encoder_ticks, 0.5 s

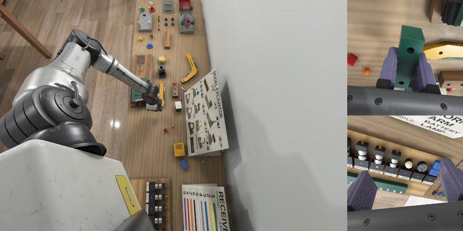R joints -57 2 0 142 0 -86 1, 59 -240 210, -2 -1 -100, 2 -100 1, 94. L joints 20 67 -78 96 49 -44 7, 276 436 87, 1 0 -100, 61 79 1, 24. Torso joints 614. Base. Head 61 69. Camera 187 49 937, 18 31 -93, 87 -49 0
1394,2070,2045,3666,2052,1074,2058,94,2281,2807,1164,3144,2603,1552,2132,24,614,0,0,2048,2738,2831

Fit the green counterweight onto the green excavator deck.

1394,2071,2045,3666,2051,1074,2058,94,2224,2953,1172,3165,2700,1665,2136,12,614,0,0,2048,2736,2831
